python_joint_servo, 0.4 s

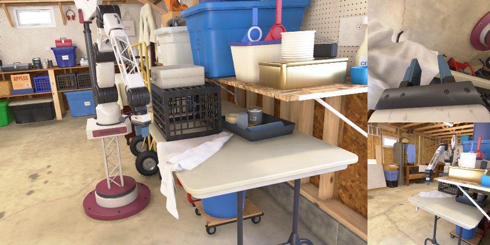R joints 81 25 19 92 0 44 -112, 161 -869 835, 0 0 -100, -51 86 0, 39. Camera -3 -2274 1270, 25 93 -27, 96 -28 -6
arm.servo_j([1.410, 0.431, 0.338, 1.604, -0.001, 0.770, -1.947])
arm.gripper.move(0.039)

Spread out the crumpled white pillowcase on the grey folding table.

arm.servo_j([1.392, 0.543, 0.285, 1.440, -0.001, 0.877, -1.748])
arm.gripper.move(0.044)
